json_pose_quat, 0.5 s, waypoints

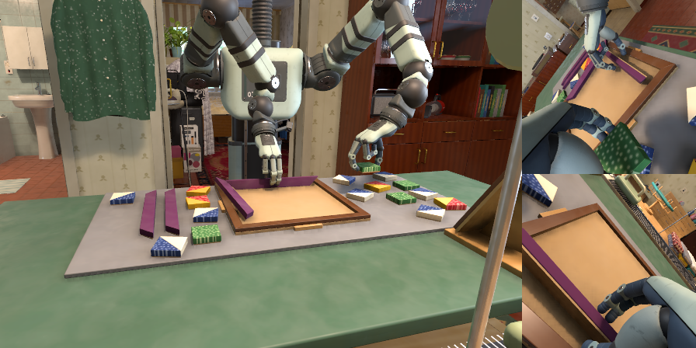R 387 -14 38, 0 1 -100, 100 6 0, 30, tips 12 18 104, 20 61 106, 5 60 105, -9 34 55. L 454 211 86, 0 0 -100, -11 99 0, 45, tips 12 -9 104, 20 -67 105, 5 -67 105, -8 -36 47. Base. Camera 1228 -172 297, -95 14 -28, 14 99 1
{"right": {"position": [0.387, -0.014, 0.038], "rotation": [0.005, -0.686, -0.727, -0.005], "gripper": 0.030, "thumb": [0.012, 0.018, 0.104], "index": [0.020, 0.061, 0.106], "middle": [0.005, 0.060, 0.105], "ring": [-0.009, 0.034, 0.055]}, "left": {"position": [0.454, 0.211, 0.086], "rotation": [0.002, 0.057, -0.998, 0.000], "gripper": 0.045, "thumb": [0.012, -0.009, 0.104], "index": [0.020, -0.067, 0.105], "middle": [0.005, -0.067, 0.105], "ring": [-0.008, -0.036, 0.047]}, "base": [0.000, 0.000, 0.000]}

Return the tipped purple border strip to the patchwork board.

{"right": {"position": [0.387, -0.013, 0.036], "rotation": [0.006, -0.684, -0.729, -0.008], "gripper": 0.022, "thumb": [0.012, 0.021, 0.104], "index": [0.020, 0.056, 0.105], "middle": [0.005, 0.057, 0.105], "ring": [-0.009, 0.033, 0.055]}, "left": {"rotation": [0.002, 0.057, -0.998, -0.001], "gripper": 0.030, "thumb": [0.013, -0.028, 0.102], "index": [0.019, -0.058, 0.104], "middle": [0.005, -0.058, 0.103], "ring": [-0.008, -0.035, 0.048]}}
